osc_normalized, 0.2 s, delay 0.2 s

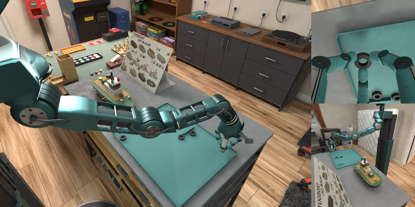R 641 -309 897, 0 0 -100, -75 67 0, 26, tips 0 -21 152, 18 10 152, -19 11 152. Base. Camera 42 -527 1586, 52 58 -63, 75 -67 0

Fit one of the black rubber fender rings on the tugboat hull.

[0.000, 0.000, 0.087, 0.000, 0.000, 0.000, 0.85, 0.000, 0.000, 0.000, 0.000, 0.000, 0.000, 0.000, 0.000, 0.000, 0.000, 0.000, 0.000]
